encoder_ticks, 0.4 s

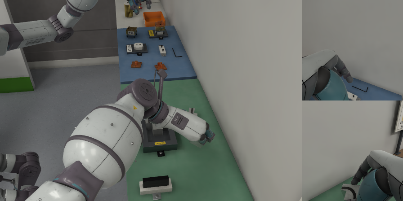R joints 133 78 -94 124 45 -77 125, 747 -418 109, 52 26 -82, 46 -89 1, 19, tips 21 30 153, 23 86 155, 9 54 81. L joints 101 41 -26 110 49 -102 71, 810 241 268, 24 -42 -87, -90 -44 -3, 34, tips 21 -21 153, 21 -95 154, 8 -55 93. Torso joints 280. Camera 392 -910 718, 29 72 -63, 93 -37 0
3564,2937,981,3461,2559,1169,3474,19,21,30,153,23,86,155,9,54,81,3193,2518,1755,3296,2611,893,2859,34,21,-21,153,21,-95,154,8,-55,93,280

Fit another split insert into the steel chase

3538,3025,1011,3479,2794,1469,3086,5,24,50,149,26,66,150,9,56,79,3194,2518,1755,3296,2611,892,2860,34,21,-20,153,22,-96,154,9,-55,93,280
